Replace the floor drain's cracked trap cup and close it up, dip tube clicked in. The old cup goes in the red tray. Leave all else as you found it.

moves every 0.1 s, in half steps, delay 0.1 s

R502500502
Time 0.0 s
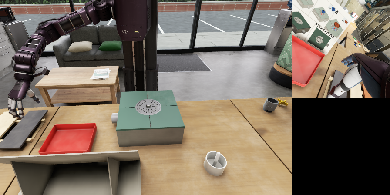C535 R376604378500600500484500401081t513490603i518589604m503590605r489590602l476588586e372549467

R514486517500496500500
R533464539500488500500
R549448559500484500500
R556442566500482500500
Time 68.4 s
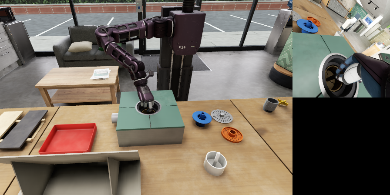C535 R501621398500600500546500411002t513533604i519544605m505551606r492533549l482534544e445555463

R502490499
R501490502t500513495i499497498l500501499
R501490502r500501499
R503490501i499497499m500490495
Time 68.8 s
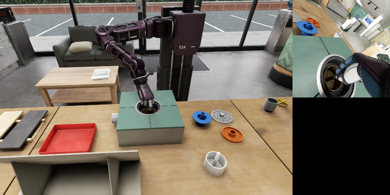C535 R501618398500600500546500411001t513533604i519543604m505551606r492534548l482535543e445554463

R504490500t500513495
R503488501
R503484501r499501499
R503482501t500514495m499489495
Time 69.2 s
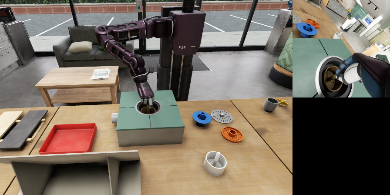C535 R501616398500600500546500411001t513533604i519543604m505551605r492535547l482535543e445554464

R503482501t500516494
R503484501i499497498m499488494
R503484501
R503484501t498510496i501500500m501490495
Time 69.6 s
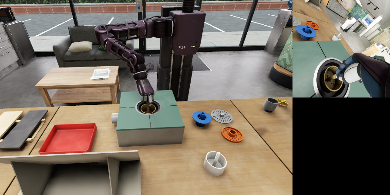C535 R501612398500600500546500411000t513534604i519543604m504551605r491536547l482535543e444553465

R503482501
R503482501i500499500
R505482502t498510496m499489495
R504482500
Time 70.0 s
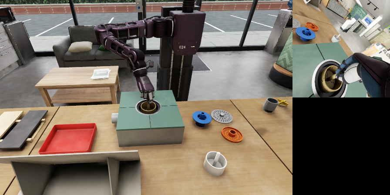C535 R501608398500600500546499411001t512534604i519542604m506552606r491536547l482535543e444552466

R503482501i500501500
R500478500
R503474501
R503470501
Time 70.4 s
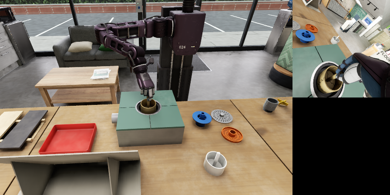C535 R501603398500600500546500411001t512534604i519543604m504552606r491536547l482535543e444551466

R503470501
R501470502
R503470501
R503470501
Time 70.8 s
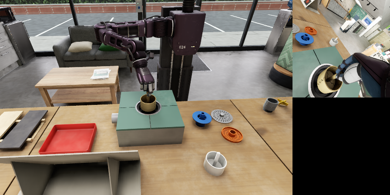C535 R501597398500600500545500411001t512534604i519543604m504552606r491536547l482535543e443550467

R503472501
R503482501
Rt497509496m500488494
hold
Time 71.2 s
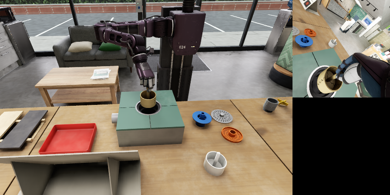C535 R501593398500600500546500411001t512534604i519543604m504551605r491536547l482535543e443549467

hold
hold
R483498494500506500500
R463492488500510500500
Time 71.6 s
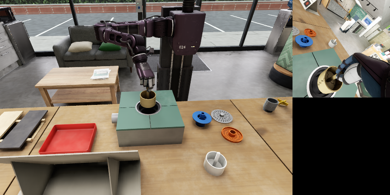C535 R500593398500600500545500410001t512533604i519543604m504551605r491536547l482535543e443549467

R452488486500514500500
R448488486500514500500
R439494480500516500500
R429498475499516503500
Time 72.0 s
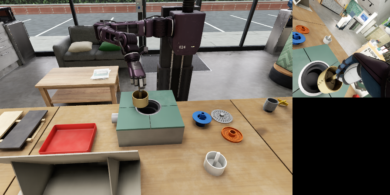C535 R489590395501600500536500407001t512533604i519543604m504551605r491536547l482535543e442549471

R423502476499516503500
R421502476500518500500t498512495
R423504476500518500500t498514495i500499500m500487494
R424504475501518502500t498515494i500498500m500486493
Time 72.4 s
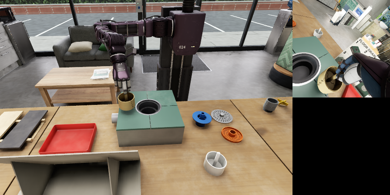C535 R473591389501600500524500403001t512534604i519543604m504551605r491536547l482535543e442549474

R425504477499518503500
R423502476498518501500
R419502477498518501500i498495498
R420500475500518500500
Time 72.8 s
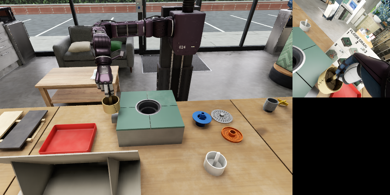C535 R457591384500600500512499401000t512534604i519542604m503551605r491536547l482535543e442549473

R422502474501518502500e504494482
R422502474501518502500
R423502476499518503500
R423500476499518503500
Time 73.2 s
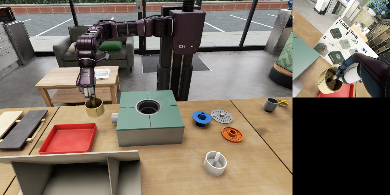C535 R441591379500600500500500400000t511534604i518541604m503551605r491536547l482535543e443549469

R424500473498518501500
R426504472500518500500
R436518477501514502500
R449534483499510503500
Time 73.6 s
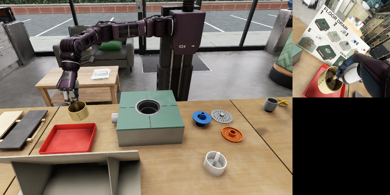C535 R427592374501600500490500401000t511534604i518541604m503551605r491536547l482535543e445549463

R460542485499508503500e514502463
R465544487499508503500e516502462
R479542491
R492544496t497514494
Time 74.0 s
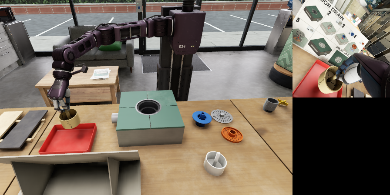C535 R419601371500600500484500401000t511534604i518541604m503551605r491536547l482535543e449551454

R500544500t497511496i500498499m502488494
R503544501t497509497i500500499m502489495
R503544503
R505544502t499511496i500501500m499490495
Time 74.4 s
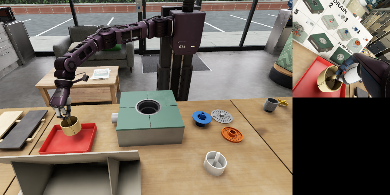C535 R418610371500600500484500401001t510532605i518540603m506551605r491536547l482535543e450555452

R503542503
R503542503
R503536503
R503528501
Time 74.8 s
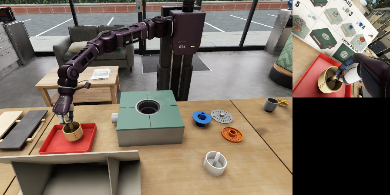C535 R418618371499600500484500401001t510532604i518540603m505551605r491536547l482535543e451559451

R503524501t501511496m499489495
R503520501
R503514501
hold
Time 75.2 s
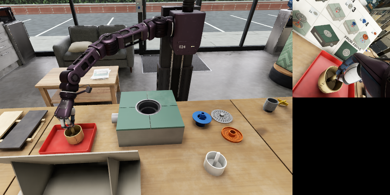C535 R418622371499600500484500401001t510533604i518541603m505551605r491536547l482535543e452561450

hold
hold
hold
Rt502511496
R503498503
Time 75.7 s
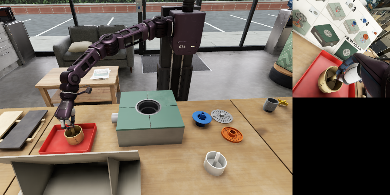C535 R418622371499600500484500401001t511533604i518541603m505551605r491536547l482535543e453561449

hold
hold
hold
R501502502
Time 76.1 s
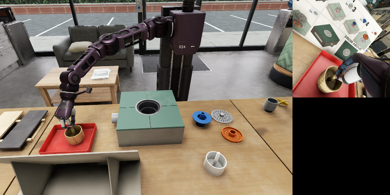C535 R419622371499600500484500401001t512533604i519541603m505551605r491536547l482535543e452561450

R501506502
R503510501
R504510500
R503508503
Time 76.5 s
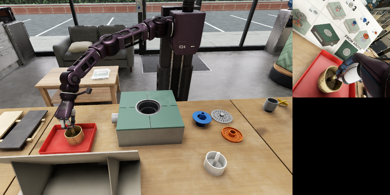C535 R418624371499600500484500401000t512533604i519541603m505551605r491536547l482535543e453562449

R501506504
R501504504
hold
hold
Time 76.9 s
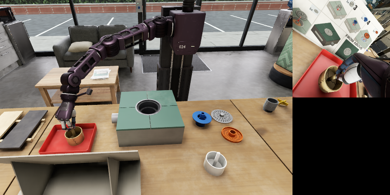C535 R418624371499600499484499401001t512532605i519541603m504551605r491536547l482535543e453562449

Rt500505499m500494498
R503502501t500499500m500499500
Rt500498500i500502500m500502500
Rt500496500i500505501m500504500
Rt500488500i501514502m500511500r500500501l500500501
Rt500484500i502522502m500516500r500498505l501498504
Rt500487500i501517501m501509500r500499504l500499503
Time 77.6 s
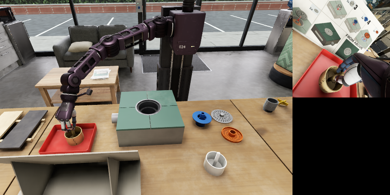C535 R418625371499600500484500401023t512522605i519554605m505562605r491535548l482535544e453562449

R503498503t500493500i500509500m501502500r500498504l501498504
Ri500502500r500500504l500499503
Rm500498500l501499503
R503500501
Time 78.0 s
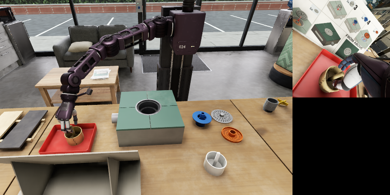C535 R418624371499600500484500401036t512515605i520563605m505564605r491534553l482533548e453562449

R503498501i500501500r500500502l500500501
R503486501l500500501
R503470503t500499500i500502500m500501500
R503460501i500501500
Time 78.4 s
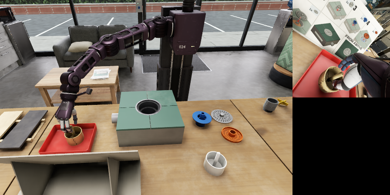C535 R418623371499600500484500401036t512515605i520564605m505564605r491534555l482533550e453562449

R503460501t500498500i500501500m500502500
R503462501i500501500
R503464503
R501476504
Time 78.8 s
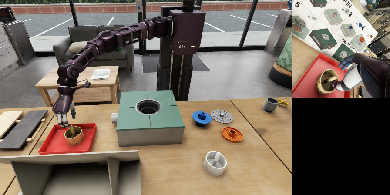C535 R418614371499600500484499401039t512513605i520565605m505565605r491534555l482533550e450557452

hold
hold
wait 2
R522480507500498500500
R544460514500494500500
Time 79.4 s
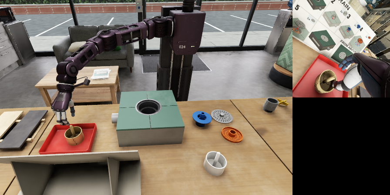C535 R419613371499600500484500401040t512513605i520565605m505566605r491534555l482533550e449555454

R554446518500492500500
R559450516500492500500
R573466511499490498500e485480529
R590484507501486497500e489486523
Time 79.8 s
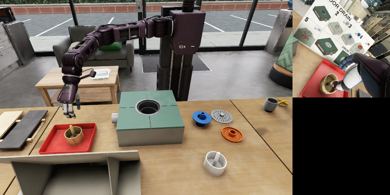C535 R429603374499600499489499401040t512513605i520565605m505566605r491534555l482533550e445551462

R598492506502484499500e492490514
R600492505500484500500
R600490505500484500500
R598490506499484498500
